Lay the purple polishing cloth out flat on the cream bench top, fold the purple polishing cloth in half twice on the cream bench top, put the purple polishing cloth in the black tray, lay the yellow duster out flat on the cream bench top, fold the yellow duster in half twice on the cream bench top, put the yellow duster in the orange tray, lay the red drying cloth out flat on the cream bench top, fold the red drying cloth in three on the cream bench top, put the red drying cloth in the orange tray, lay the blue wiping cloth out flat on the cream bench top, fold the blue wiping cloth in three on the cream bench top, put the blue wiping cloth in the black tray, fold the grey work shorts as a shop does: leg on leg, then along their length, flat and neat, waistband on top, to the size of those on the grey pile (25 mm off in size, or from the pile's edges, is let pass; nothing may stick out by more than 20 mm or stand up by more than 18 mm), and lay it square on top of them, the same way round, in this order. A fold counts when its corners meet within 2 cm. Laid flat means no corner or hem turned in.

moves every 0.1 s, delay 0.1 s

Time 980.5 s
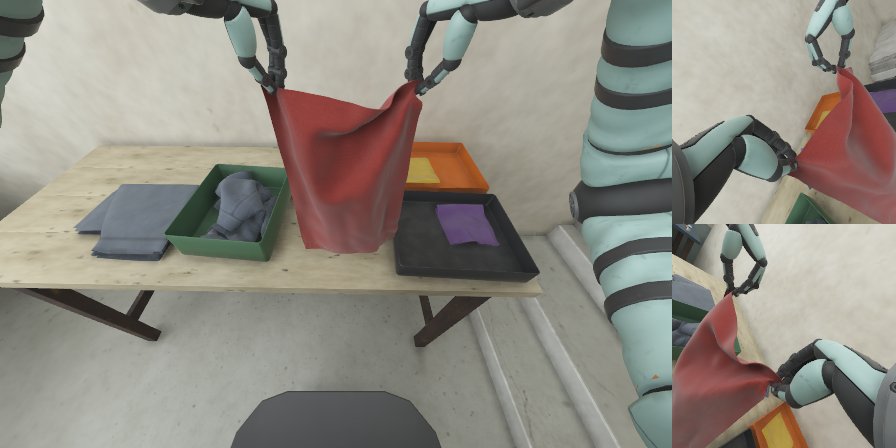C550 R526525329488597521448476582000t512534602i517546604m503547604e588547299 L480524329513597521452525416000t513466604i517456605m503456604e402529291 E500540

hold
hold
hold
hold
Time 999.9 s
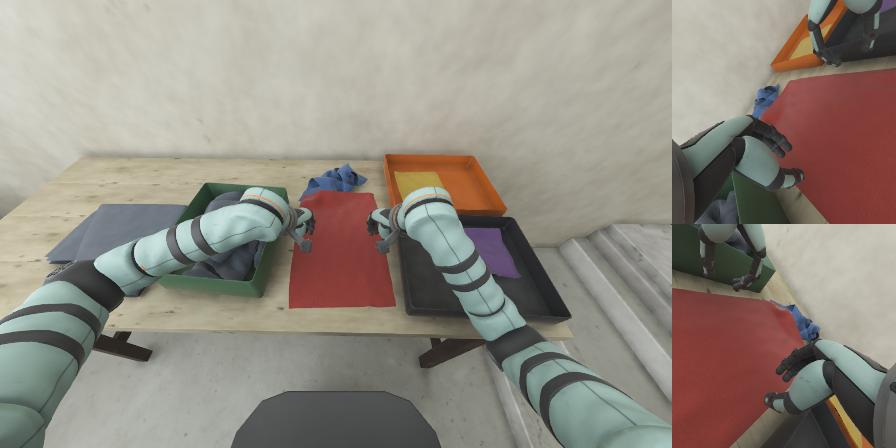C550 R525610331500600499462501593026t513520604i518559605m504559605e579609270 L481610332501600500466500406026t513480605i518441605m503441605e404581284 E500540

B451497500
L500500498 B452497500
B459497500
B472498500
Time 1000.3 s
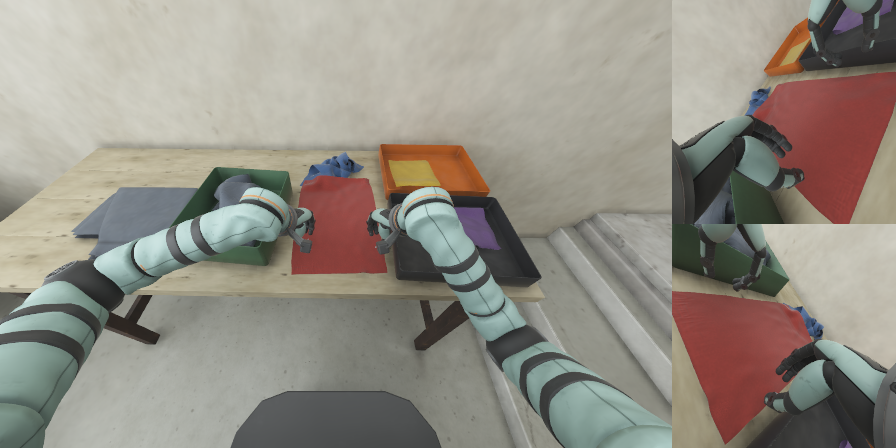C549 R525610333500600500462500593026t513520604i518559605m504559605e579609275 L481609334501600501466502406026t513480605i518441605m503441605e403582289 E500540

B488500500
hold
hold
hold
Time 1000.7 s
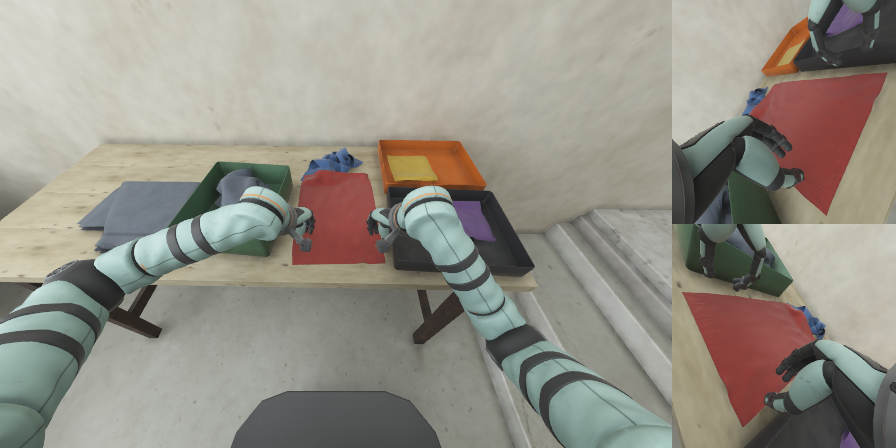C550 R525610332500600500462501593026t513520604i518559605m504559605e579609271 L481610333501600501466501406026t513480605i518441605m503441605e404582285 E500540

hold
hold
hold
hold
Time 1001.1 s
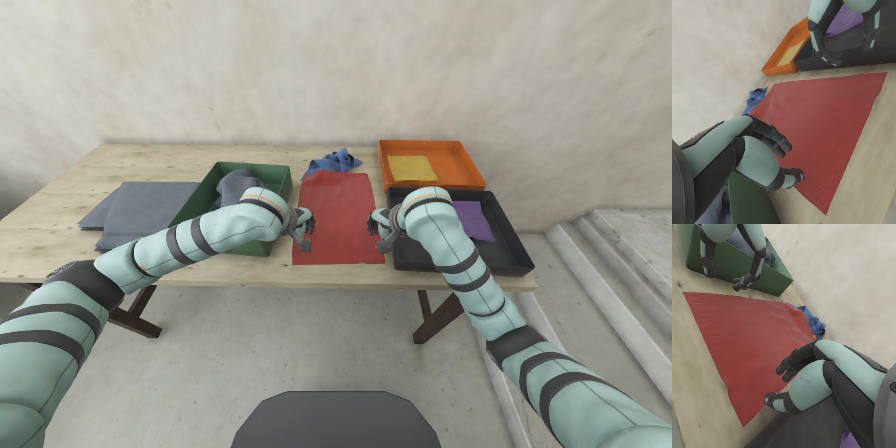C550 R525610332500600500462500593026t513520604i518559605m504559605e579609271 L481610333501600501466501406026t513480605i518441605m503441605e403582286 E500540

hold
hold
R500505499 L500504499
R499510500 L499509500
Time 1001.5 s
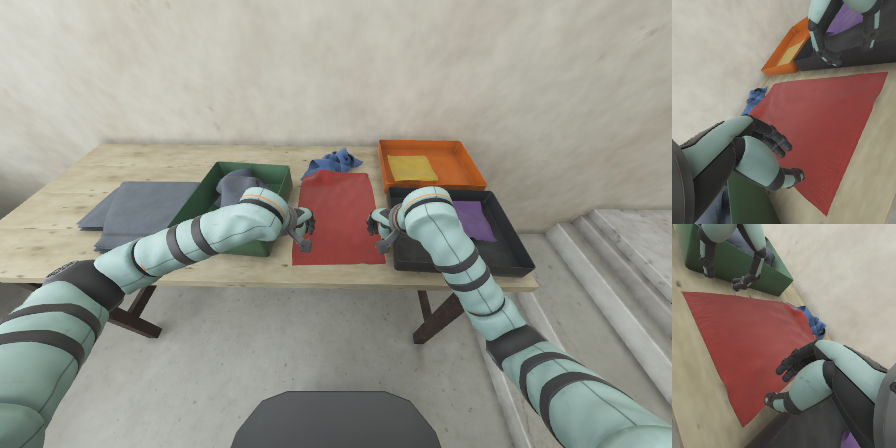C550 R525610332500600500462500593026t513520604i518559605m504559605e579609271 L481610333501600501466501406026t513480605i518441605m503441605e403582285 E500540

R499514502 L499514500
R499517503 L499518500
R499518503 L499519501
R498518503 L498519501500500501500
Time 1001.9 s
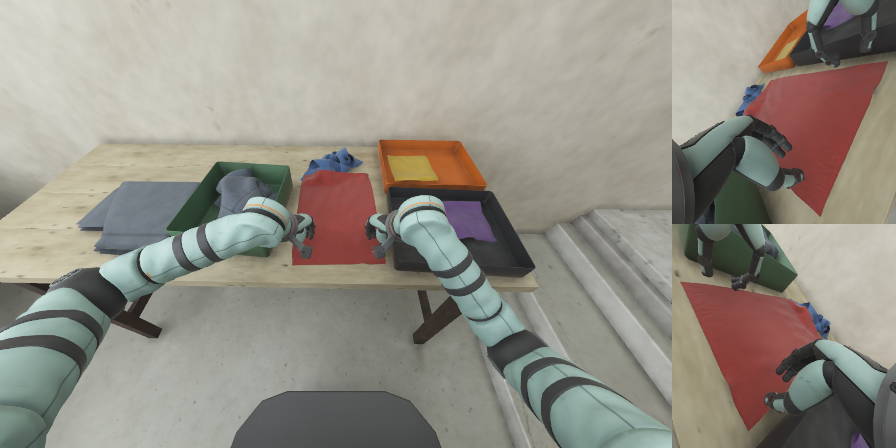C550 R525618334500600499462501593026t513520604i518559605m504559605e579611268 L480617334501600501466501406026t513480605i518441605m503441605e404586283 E500540

R499519503 L499519501
R499518502 L500518501
R500515501 L500515501500500500500
R500511500 L500510500
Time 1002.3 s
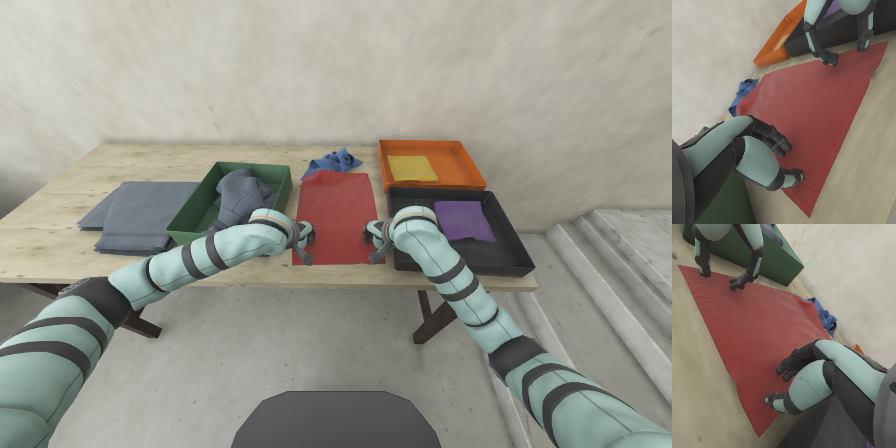C550 R524624335500600499462501593026t513520604i518559605m504559605e580612266 L480624334500600500466500406026t513480605i518441605m503441605e404588281 E500540

R501508499 L500507499
R501505499 L500505499
hold
hold
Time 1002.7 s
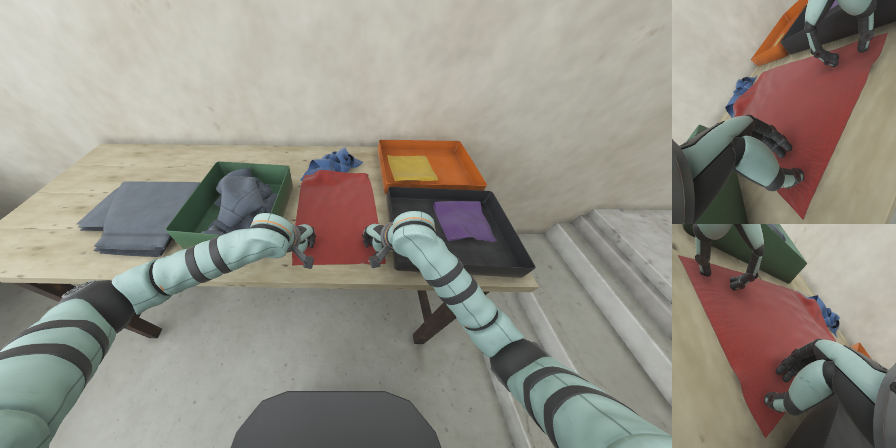C550 R524627335500600500462500593026t513520604i518559605m504559605e580613265 L480627335500600500466500406026t513480605i518441605m503441605e404590280 E500540

hold
L500501499
R500501499 L500502499
R500502499
L500502499
R500502499
hold
R500502500
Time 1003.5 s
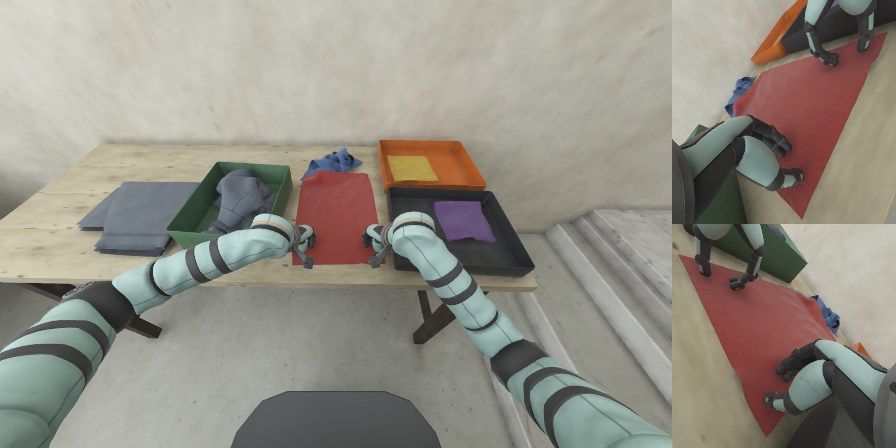C550 R524628335500600500462500593026t513520604i518559605m504559605e580613265 L480627335500600500466500406026t513480605i518441605m503441605e404590281 E500540

Rt500499500
hold
R500502498 L500502498
R500502495 L500502496
R500502492i499500500 L500502493t500501500
R500502489 L500502489t500502500
R500502487t501498501 L500502488
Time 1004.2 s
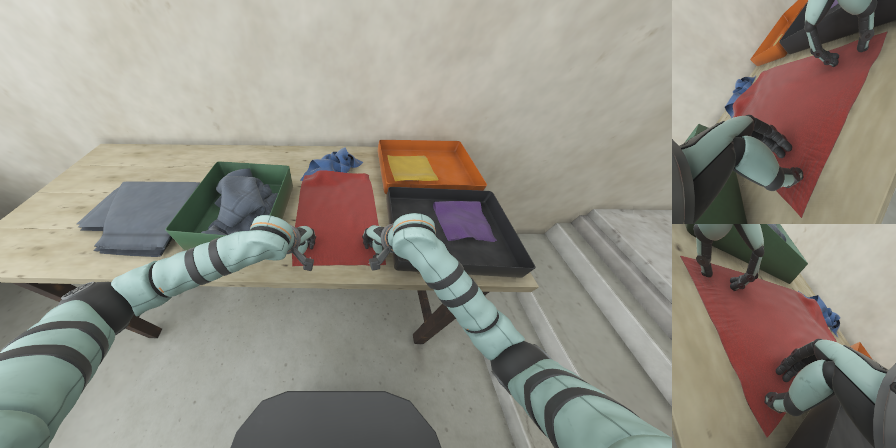C550 R524627334500600500462500593026t512521604i518559605m504559605e580613264 L480627333500600500466500406025t513479604i518441605m503441605e404591280 E500540

R500502487 L500502488t500503500
R499502487 L500502488
R499502487 L499502488
R500502487t501497501 L499502488
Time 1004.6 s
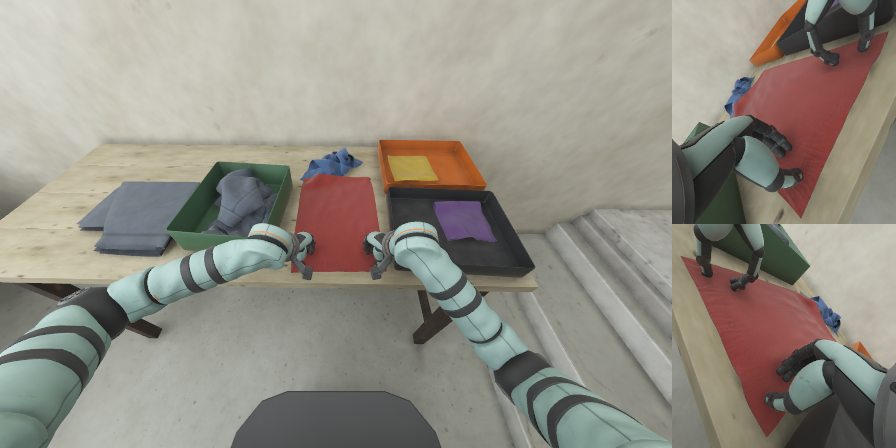C550 R524627329500600500462500593025t513521604i517559605m504559605e581615260 L480627328500600500466500406026t512479604i518441605m503441605e403592278 E500540

R500502487 L500502488t501503501
R500502489 L500502489
R500502491 L499502491
R500502494t501497500 L499502494
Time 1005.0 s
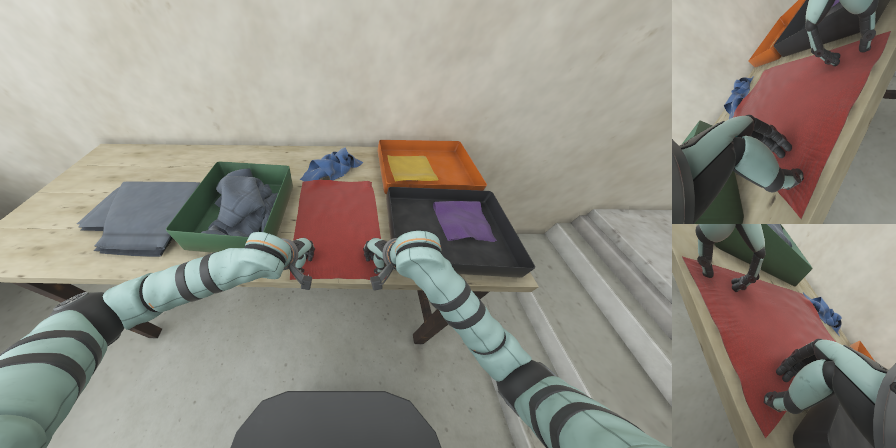C550 R524627324500600500462500593026t513520605i517559605m504559605e582616257 L480627324500600501466500406026t512480604i518441605m503441605e401593276 E500540

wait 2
R500502499t500497500
hold
R500500499 L501500499
R500496499t500498500 L501497499500499499500
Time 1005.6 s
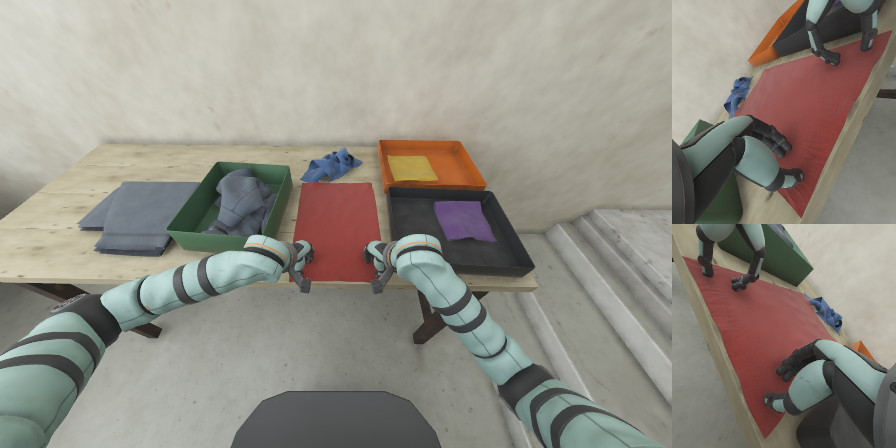C550 R524627322500600500462500593027t513519605i517559605m504559605e582617256 L479627322500600500466500406026t513480604i518441605m503441605e401593276 E500540

R501491499t500499500 L500492499501499499500
R501487498502500501500t500502500 L499487498502500499500t500499500
R502486496505500502500 L497486496505501498500
R504488494510499504500 L493488494510503496500
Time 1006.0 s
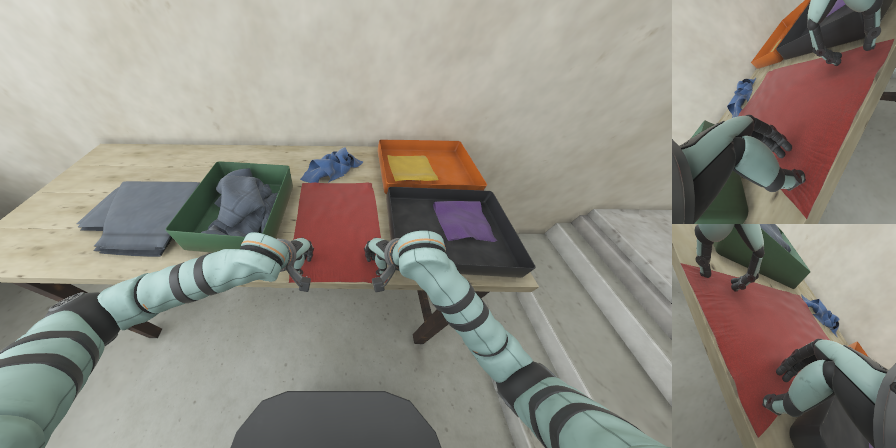C550 R524624322500600501462499593029t513518605i517559605m504559605e581616257 L479624322501600501466502406028t513482605i518441605m503441605e401592276 E500540

R506490493513498506500 L490490493513504495500
R506491492513497506500 L490490492513503494500
R506491493513497506500 L490490493514503494500
R505491493514498506500 L490491493514504494500
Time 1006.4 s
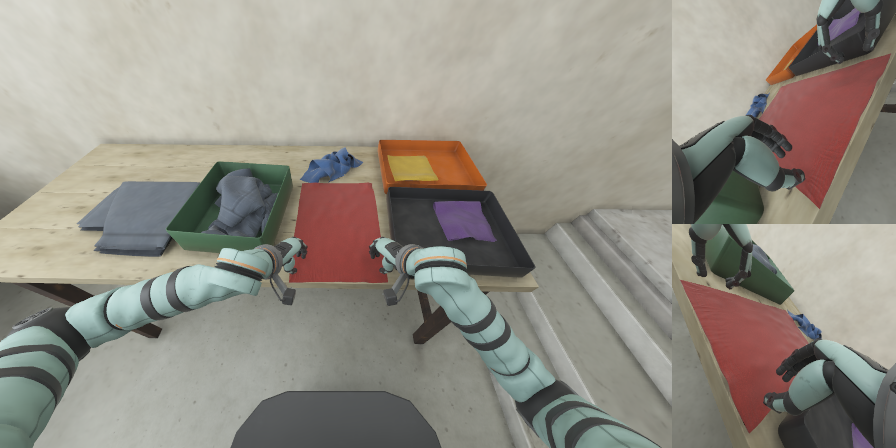C550 R526618320492598518460481590027t513519605i517559605m504559605e588617250 L476618320509598518463520409027t513481605i518441605m503441605e393592269 E500540

R504493494512498505500 L491492493512503495500
R503495495509498504500 L493494494509502496500
R503497497506499503500 L496497496506502498500
R502500498503500501500 L498499498503501499500
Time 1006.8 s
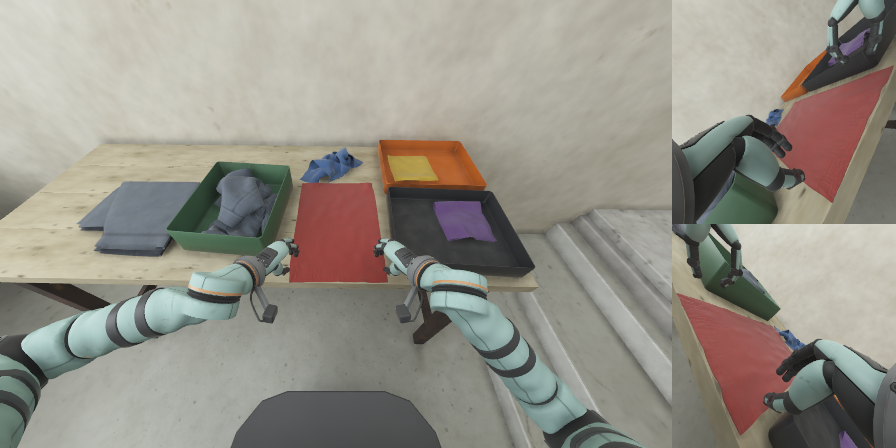C550 R528614318483593534460462583027t513520605i517559605m504559605e594617241 L472614318517592535461539416027t513481605i518441605m503441605e385591259 E500540

hold
hold
hold
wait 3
R501506498503500502500t500494500i501506500m500506500 L501506498503500499500t500505499i500494500m500494500
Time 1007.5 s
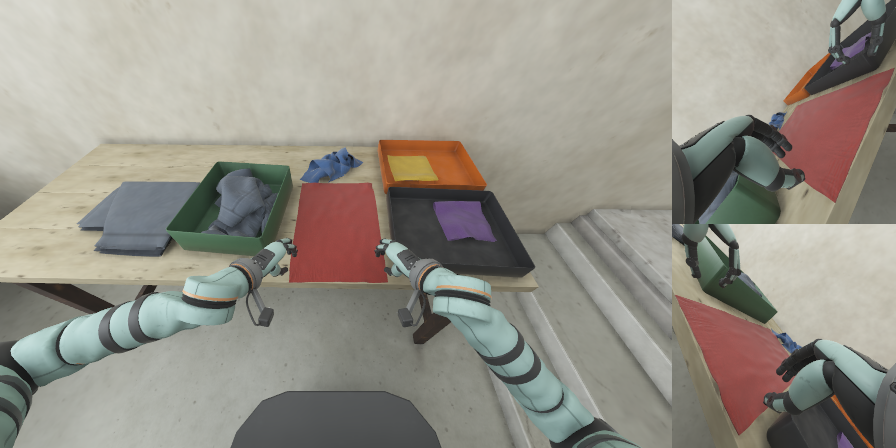C550 R528614318483592536460460582027t513520605i517559605m504559605e594617239 L472613318518591537461541418027t513481605i518441605m503441605e384591258 E500540

R502511496506500503500t500489500i501511500m500512500 L501511496506500497500t500511499i500489500m500489500
R502516493510500504500t500484500i500516500m500516500 L500516494510500495500t500515500i500484500m500485500
R503520492512500506500t500482500i500517500m500517500 L500520493513500494500t500517500i500483500m500483500e501518469
R503522491513500507500t500484500i500515500m500515500 L500522492513500494500t500516500i500486500m500484500
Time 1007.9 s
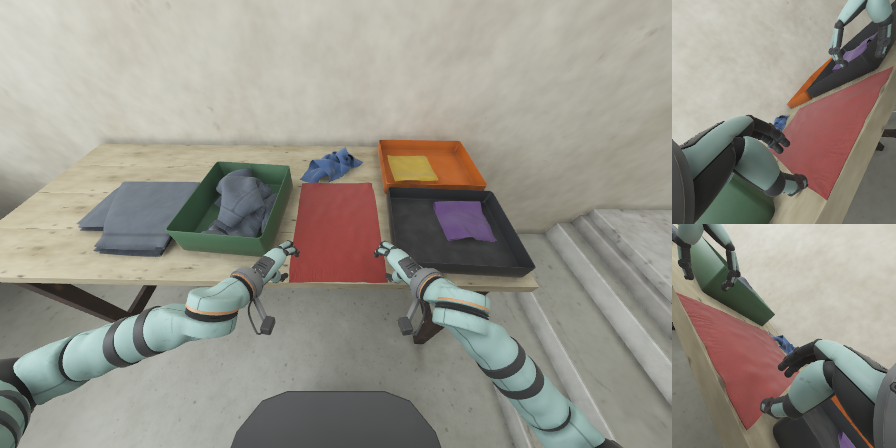C550 R529619317478586546463449577053t513507605i518573605m504573605e596618226 L472618317523585547463552423053t513493604i518428605m503428605e385598248 E500540

R502524491514500506500m500510500 L500523492513500494500i500490500
R502524491514499506500i500504500 L500523492514500494500
R502523491513499506500 L500523492514500494500
R502519493511500505500 L501519494511500495500
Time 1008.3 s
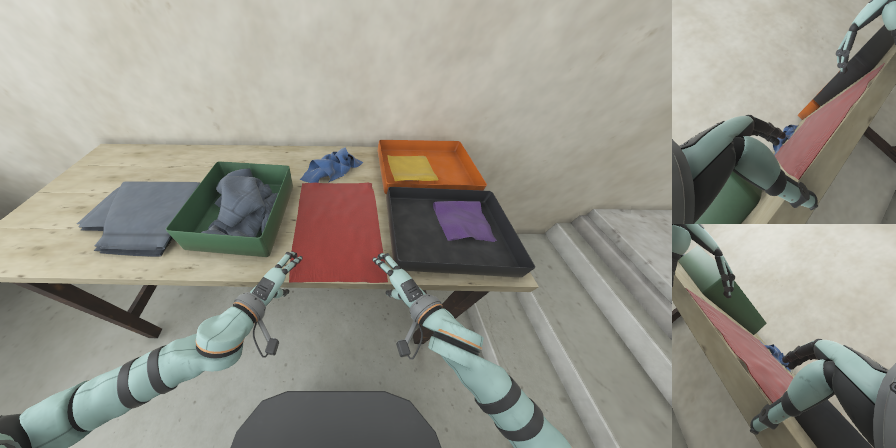C550 R529627314471574560467433567078t513494605i518585605m503585605e593618213 L472626314529574561468568434079t513506604i518414605m503415605e388605235 E500540

R501514495508500504500 L501515495508500497500
R500508498 L500509497
R500504499501500501500
R500502500 L500502500
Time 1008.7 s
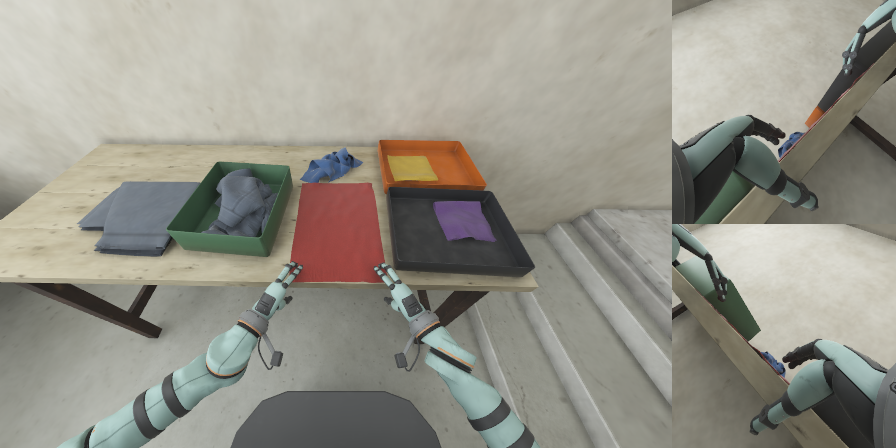C550 R530632312467565568471424558079t513494605i518585606m503585605e587619206 L473632312533564569472576442079t513506604i518415605m503415605e395612223 E500540

hold
hold
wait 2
R500503500
hold
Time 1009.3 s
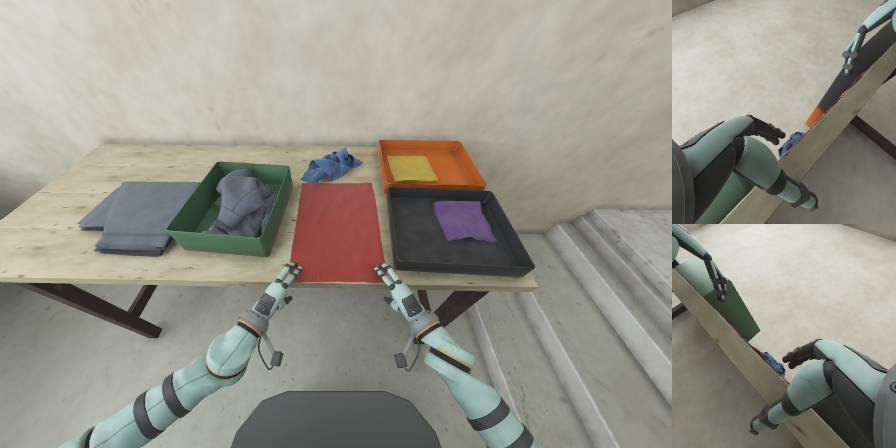C550 R530632312466564569471424558079t513494605i518585606m503585605e587619206 L473632312533564569472577442079t513506604i518415605m503415605e395612222 E500540

L500503499
hold
L500502500
R501505499 L500504500
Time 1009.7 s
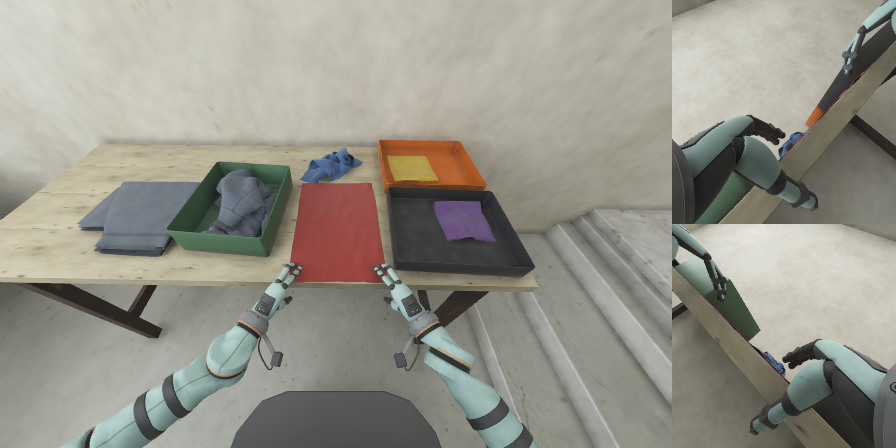C550 R530633312466564569471424558079t513494605i518585606m503585605e587619206 L473632312533564569472577442079t513506604i518415605m503415605e395612222 E500540

R502509499 L500510499500501499500
R502511499 L500513499
R501512499 L501512499
R500509499 L500509499
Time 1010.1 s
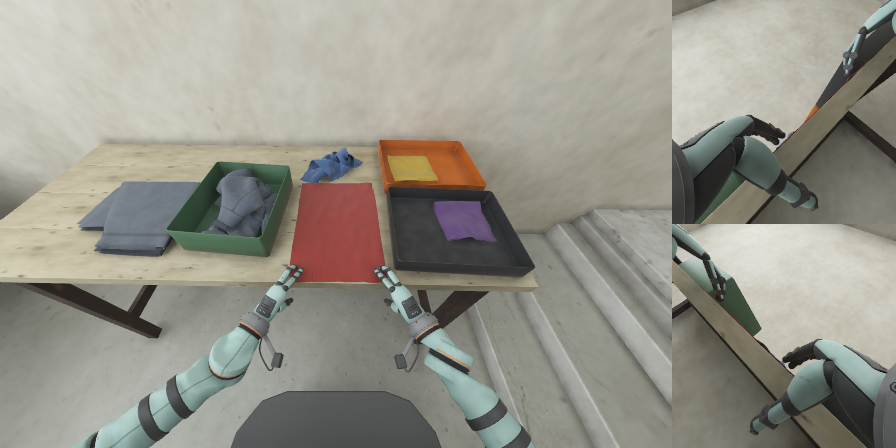C550 R530636312466564569471424558079t513494605i518585606m503585605e587619205 L473635312534564569472577442079t513506604i518415605m503415605e397613221 E500540

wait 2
R500503500 L500502500
Rm500499500 Li500501500
Lm500501500
hold
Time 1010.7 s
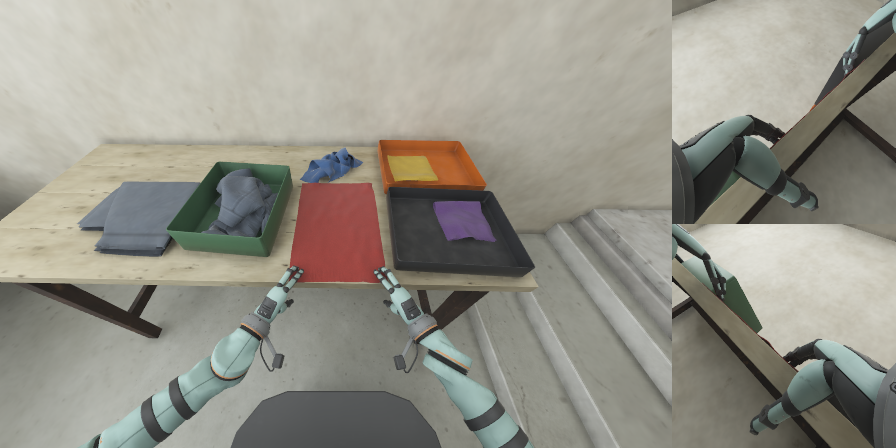C550 R530637312466564569471423558080t513494605i518586605m503586605e586620205 L473637312534564569472577443080t513507604i518414605m503414605e398614220 E500540

L500503500
Ri500499500m500498500 Li499501500
Ri500498500 Li499502500m500501501
Lm500502501
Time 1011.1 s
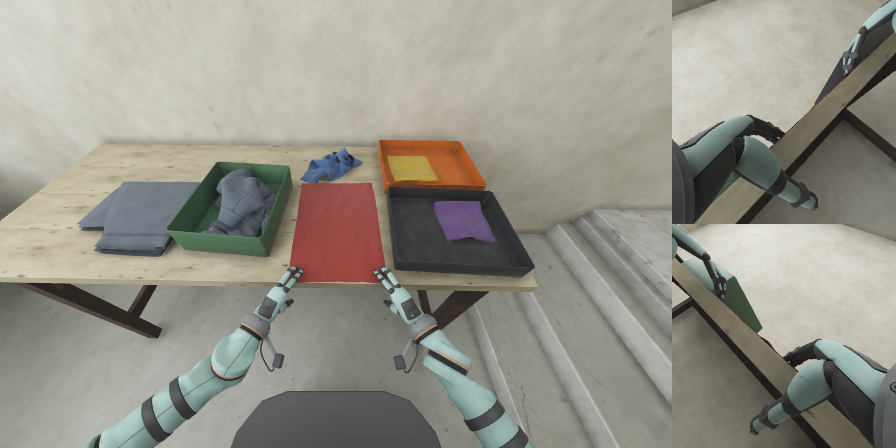C550 R530637312466564569471423558080t513494605i518586605m503586605e586620205 L473637312534564569472577443080t513507604i518414605m503414605e398614220 E500540

hold
hold
R500502499m500498501 L500502499i500502501
R500502497m500497501 L500502498
R500503496i499498501 L500503496
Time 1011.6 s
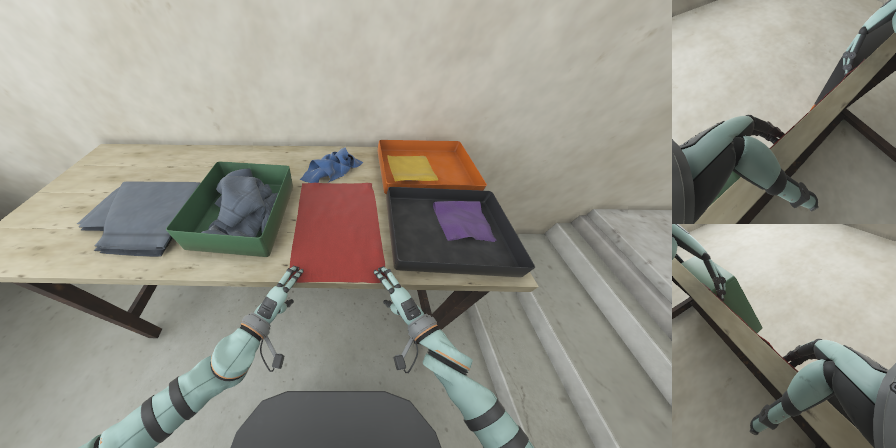C550 R530637312466564569471423558079t513494605i518585605m503586605e586620205 L473637312534564569472577443080t513507604i517414605m503414606e398614220 E500540

R500503494 L500503494i501502501
R500502493 L500502493m501503500
R500502493 L500502493
R500503493m500496500 L500503493500500501500i500503501
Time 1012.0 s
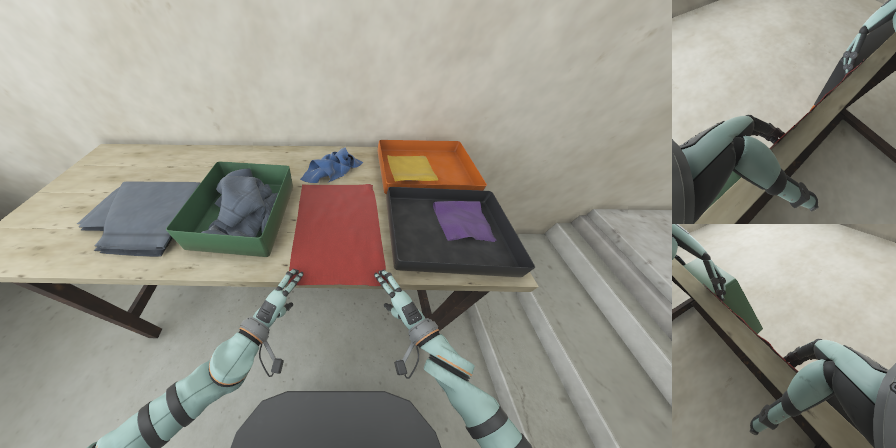C550 R530637310466564569471423558079t513494605i517586605m503586605e585619203 L473637310534564569472577443080t513507604i518414605m504414605e398614218 E500540

R500503493 L501503493
R500502493i501498501 L501502494
R500502495 L500502495m500503500
R500503497 L500503497i500503500
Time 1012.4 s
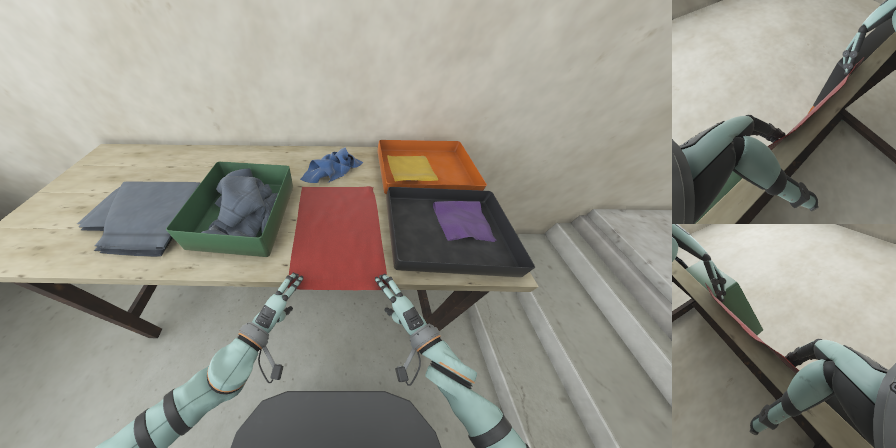C550 R530637307466564569472423558079t513494605i517585605m503585605e585618200 L473636307533564569471577443079t513507604i518415605m504415605e398613216 E500540

hold
Ri500498500 L500503499i500503500
Lm499502500
Ri500498500
Ri501498499
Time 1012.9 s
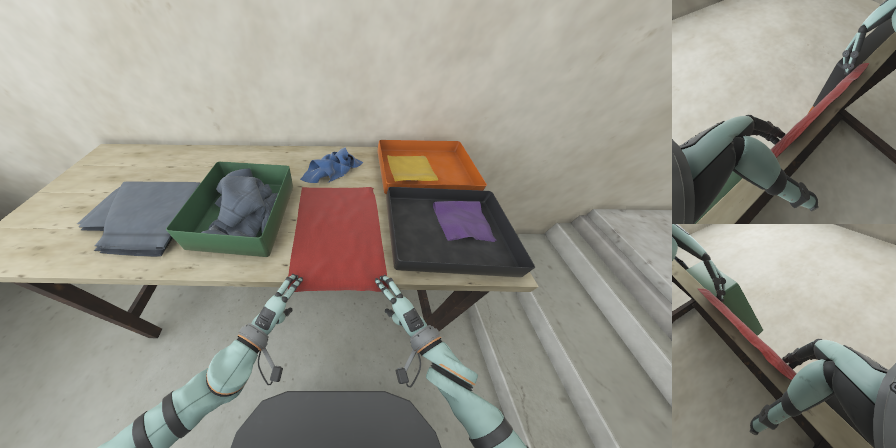C550 R530637306466564569472423558078t513494605i518585606m503585605e585618199 L473637307533564569471577443079t513507604i518415605m504415605e398613215 E500540

hold
Rm501497500
Ri500499499
Ri500499500
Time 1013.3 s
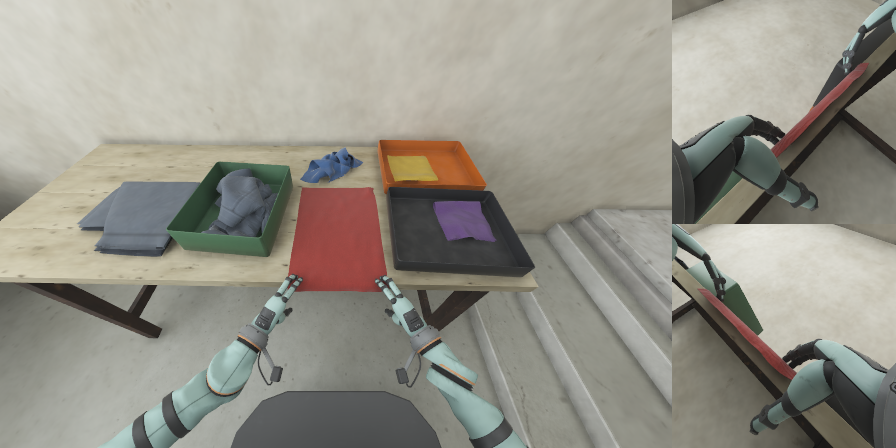C550 R530637306466564569472423558078t513494605i518584604m503585605e585618199 L473637307533564569471577443079t513507604i518415605m503415605e398613215 E500540

Ri499499501 Li500503501
R500501500 L500501500
R499495501m500497501 L500495501
R499491501 L500491501
R500494501i500501500m499501500 L500494501i500499500m500499500
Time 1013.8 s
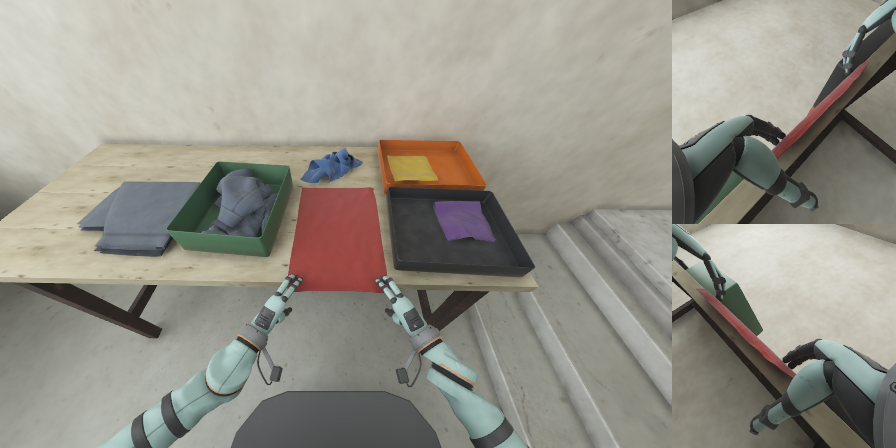C550 R530636306466564569471424558077t513494605i518584605m504583605e586618199 L473635307533564569471577442077t513507604i518417606m503416605e397613215 E500540

R500499500m500502500 Li500498500
Li500498500
Rm500502500
R500502500t500503500i500495501m500497500 Lt500496500i500503500m501504500
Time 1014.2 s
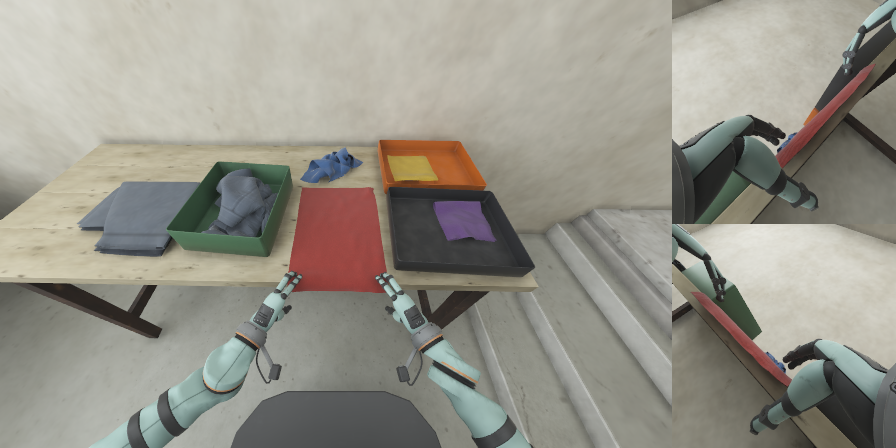C550 R530634307466565569471424558078t513494605i518585605m504584606e586618200 L473633307533564569471577442079t513507604i518415606m503416605e396612216 E500540

R499501502501500500500t500508500i500490501m500491500 L502500501501500499500t500490500i500508500m501509500
R498500503502500501500t500511500i500488500m500489500 L503499502502500499500t500488500i500510499m500512500
R497499504503500501500t500510500i500490500m500489500 L503500503503500499500t500488500i500509499m500512500
R497499504503500501500t500510500i500492500m500495500 L503500503503500498500t500495500i500509500m500505500
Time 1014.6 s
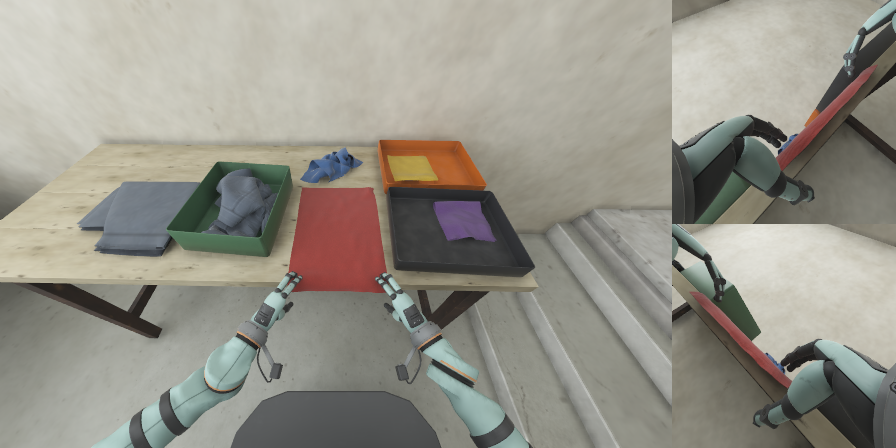C550 R530633307466563570472423557062t513501605i518575606m504577606e586618200 L473633308534563570472578444061t513498605i518423606m504424605e397613216 E500540

R497499504502500501500t500503500i500496500m500495500 L503499503502500498500t500495500m500505500
R498499504502500501500t500503500i500497500m500496500 L502499503502500499500i500502500m500501500
R499500504t500500499i500500499m500499500 L501500504t500492500i500503500m500503500
R499501505t500505499i500497499m500498499 L501500505501500500500t500499500i500501500m500501500
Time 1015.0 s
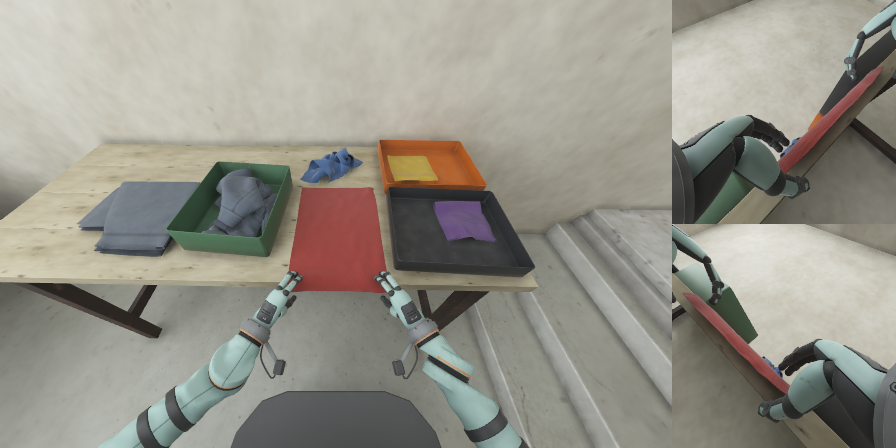C550 R528632310465560572473420554047t513509605i517568606m504569606e584619202 L475631309535560572474580447046t513490605i518432606m504431605e399614216 E500540

R500500506t500499500i501500500m500499500 L500500506t500496500i500504500m500503500
R501500505t500504500i500497500m500497499 L500500506t500502500i500499500m500501500
R501501503501501500500t499500500i500501500m500499500 Li500499500
Lm500499500
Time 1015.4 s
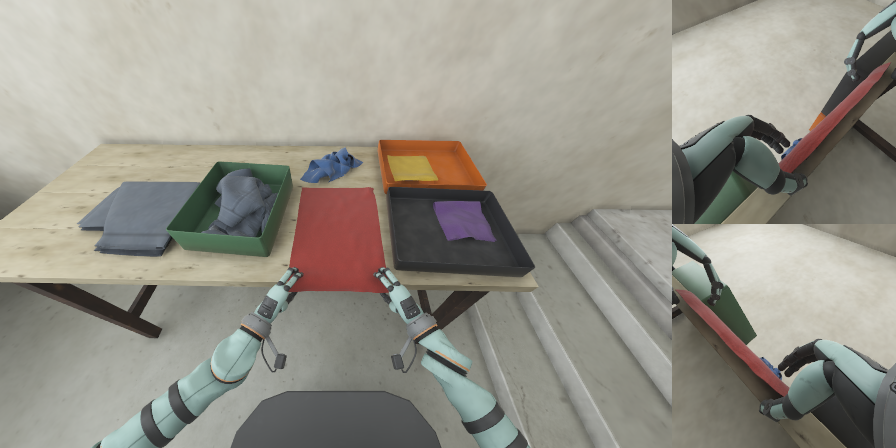C550 R528631312465560572473420553044t513511604i518567605m504567605e584620204 L475631312535559573474581447041t513487605i518434605m504433605e400615218 E500540

R500502499500500500500t500499500m500501500
hold
R500501499t500503500i500497500m500497500 L500501500t500496500i500504500m500503500
R499499499t500509500i500491500m500491500 L499500499t500491500i500509500m500509500
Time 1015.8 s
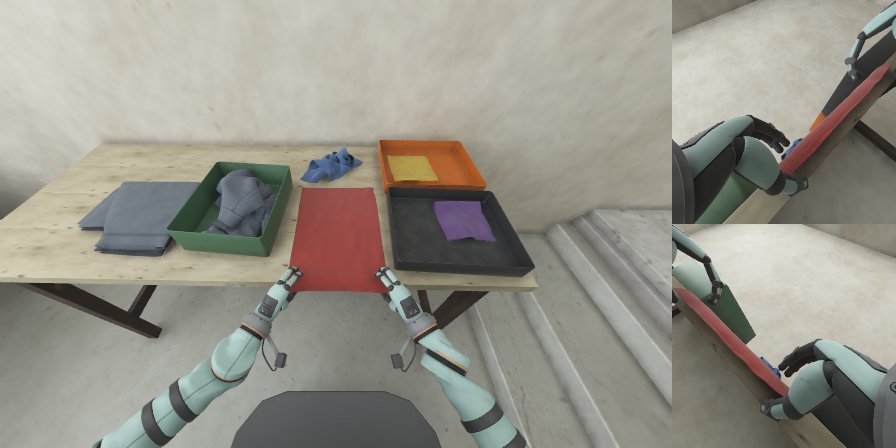C550 R528631312465559573473420553044t513511604i518567605m504567605e583620204 L475631312535559573474581447043t513489605i518433605m504433605e400615218 E500540

R499498498t500512500i500488500m500488500 L499498498t500488500i500512500m500512500
R499497498500499501500t500511500i500489500m500488500 L500497497501499499500t500489500i500513500m500512500
R499496498t500510500i500490500m500490500 L500497497t500489500i500506500m500510500
R500497497t500498500i500496500m500495500 L500497497500500500500t500496500i500506500m500505500
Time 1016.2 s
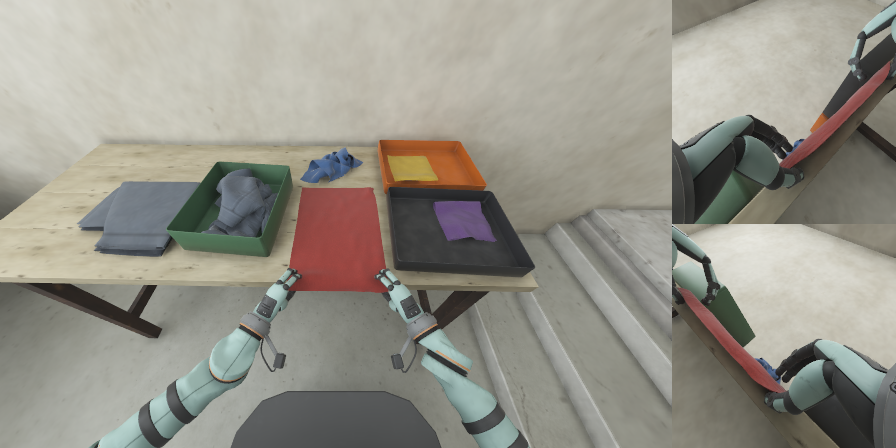C550 R528630312465559572474420553022t513521605i518556605m504556605e584620204 L475629312535558573474581447021t513478605i518445606m504444605e400615217 E500540

R500498496t500499500i500497500 L500498497t500496500m500504500
R499498495t500505498i500497499m500499499 L500498496t500497499i500505499m500502499
R500499495t501511498i500495499m500497499 L500499495t500492498i500507498m500503499
R500500496t500505500i500499500m500499500 Lt499499500i500501500m500501500
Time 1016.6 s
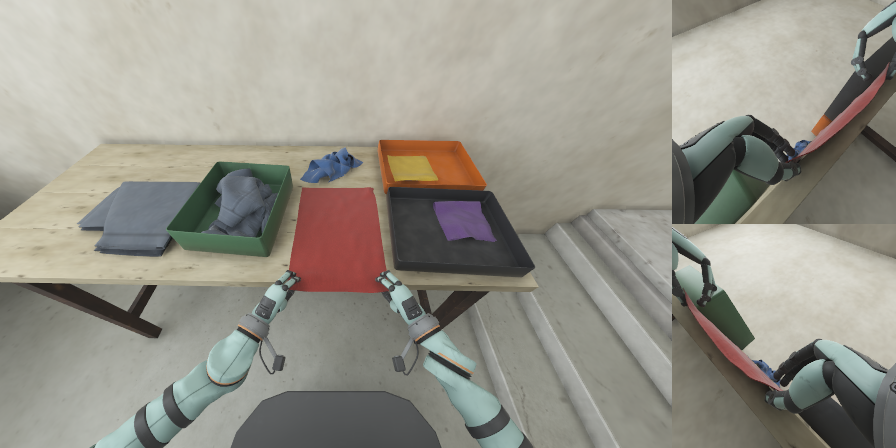C550 R528628310464559572474420553014t513523604i518550605m504551605e585619203 L474627310535559573474581447008t513472605i518451606m504451605e399614217 E500540

Rt500502501 Li500498500
Rt500499500i499500500 Li500497501m500499501
R500502500t500505498i500496499m500498499 Lt500501500m500499500
Rt500501500i500499500m499500500 Lt500499500m500501500
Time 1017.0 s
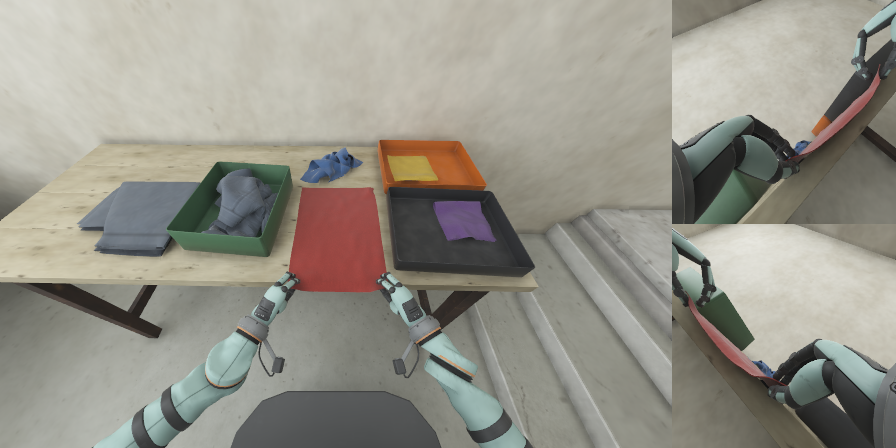C550 R528627309464559572474419553005t513530603i517548605m504549605e585619202 L474627310535559573474581447007t512470605i518451606m504451605e399614216 E500540

Rm500498501 Lt500495500i500506500m500505500
Rt499501501i500498501m500497501
Rt500503501m500496501 Lt500495500i500507499m500505500
Rt500504500i500496500m500495499 Lt500495500i500507498m500506499
Rt500504500i500495499m500494499 Lt500494499m500506499
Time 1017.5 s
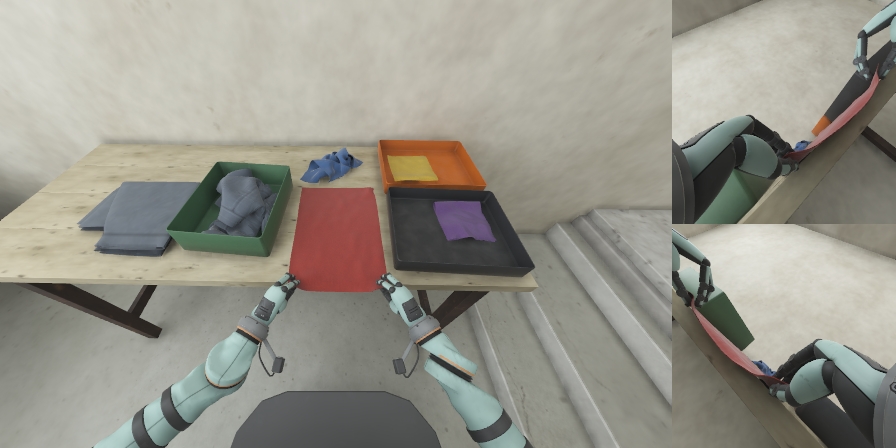C550 R528627309464559572474419553002t513532604i518546606m504546606e585619202 L474627310535558573474581447000t513467605i518456606m504455606e399614216 E500540

Rt500505500i500494499m500494500 Lt500494499i499503499m500503499
Rt500506500m500495500 Lt500491497i499504498m500503498
Rt500504499i500494498m500496499 Lt501487495i499507497m500505497
Rt500509497 Lt501485495i499509497
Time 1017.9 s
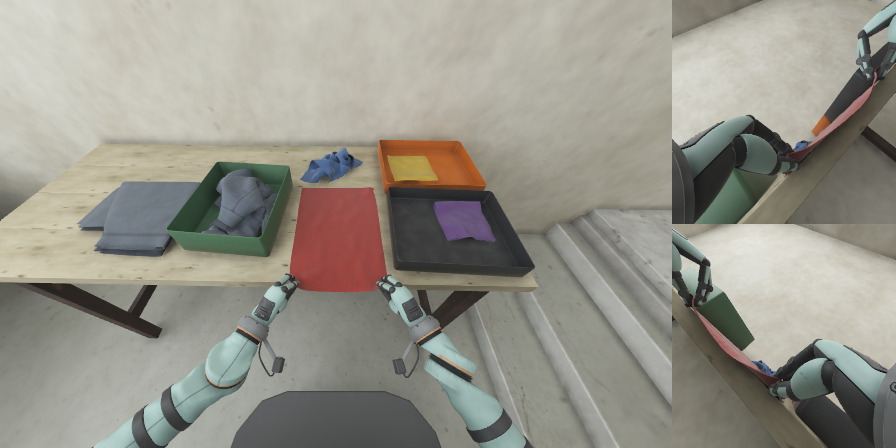C550 R528627309464559572474419553000t513532606i518544606m503541606e585619202 L474627310535558573474581447000t513466606i518457606m503457606e399614216 E500540

Rt500513495i499492497m500495497 Lt501486495
Rt501517494i498490496m501494497
Lt501486495m501505498
hold
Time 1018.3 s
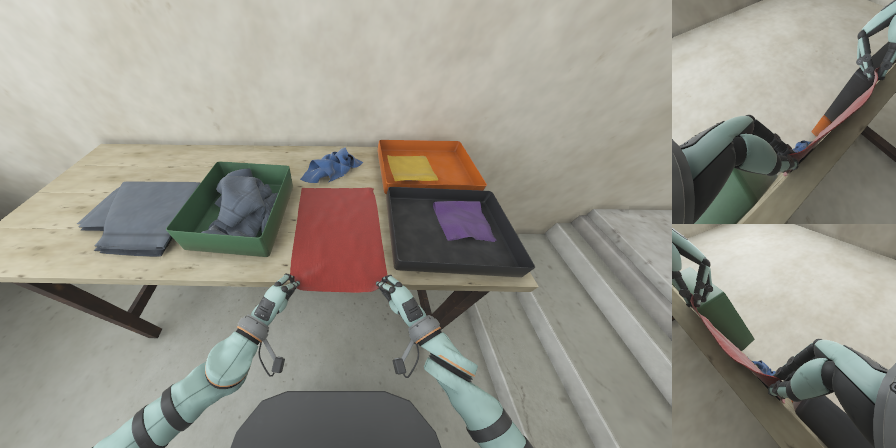C550 R528627309464559572474419553000t513532606i518543606m503540606e585619202 L474627310535558573474581447000t513465605i518458605m503458606e399614216 E500540

hold
R500498504498500499500 L500497503498500501500
R501494508495500497500 L500493507495500502500m501505497
R501490512491500496500 L500490511491500504500
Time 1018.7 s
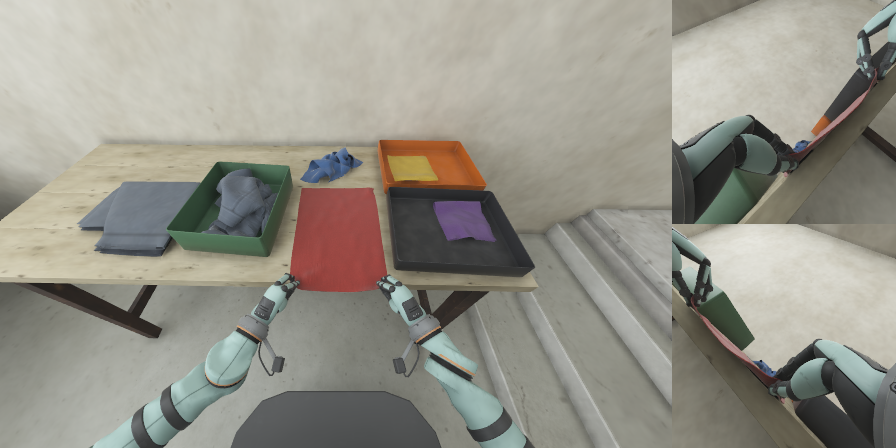C550 R528626310465560571473420554000t513532606i517543606m504540606e586619203 L474626310535559572474580446000t513465605i518458605m503458606e398614218 E500540

R501487514488500495500 L501487513489500505500
R500486515488500494500 L501487514487500506500
R499486515488500493500 L501486515487500506500
R499486515488500494500 L501485514487501506500
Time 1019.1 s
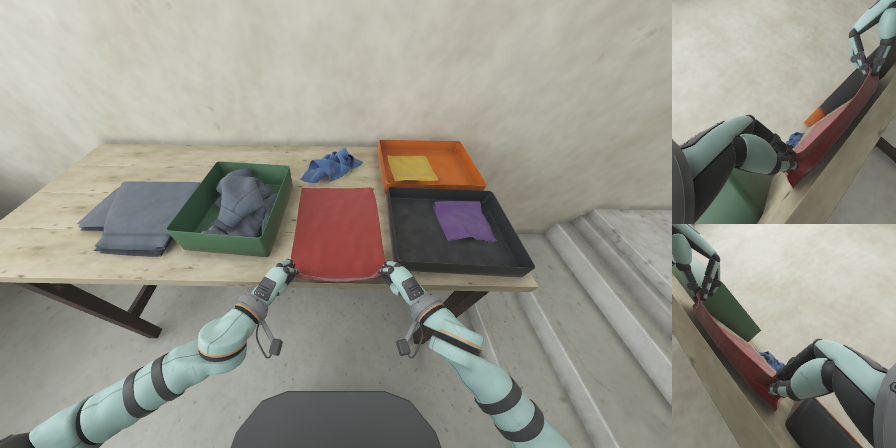C550 R528621316470573561467432566000t513533606i517543606m504539606e594618217 L474621316530572562469569435000t513465605i518458605m503458606e390607235 E500540

R499486516488501494500 L501486515487501506500i499509496
R499486517488502494500 L501487516487499506500
R500487518488503494500 L501488517488497506500
R500489519488503494500 L501489517488497505500
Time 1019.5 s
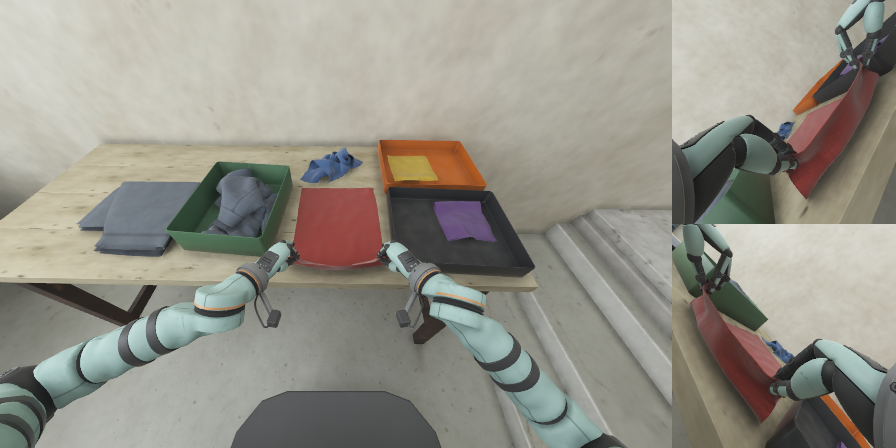C550 R528615323478586546463449577000t513533606i517543606m504539606e595617237 L475614322523585547463552423000t514465605i519458605m503457606e388599253 E500540

R499490519488504495500 L500489518488496505500
R500488519488504495500 L501488519488496505500
R500489519488504494500 L502489519488496505500
R499492519488504495500 L503491518488496505500e514481531
